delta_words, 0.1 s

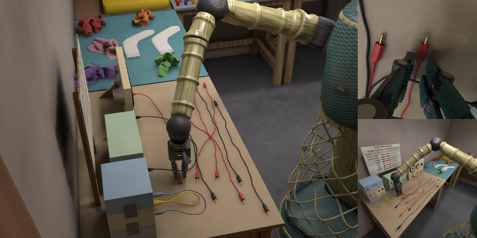R -34 1157 1239, -1 100 9, -99 0 -11, 19. Base. Camera 1193, -2 59 81, 100 3 0

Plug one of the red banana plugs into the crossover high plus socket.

R down 13 away 1 tipaway 0 B500500500
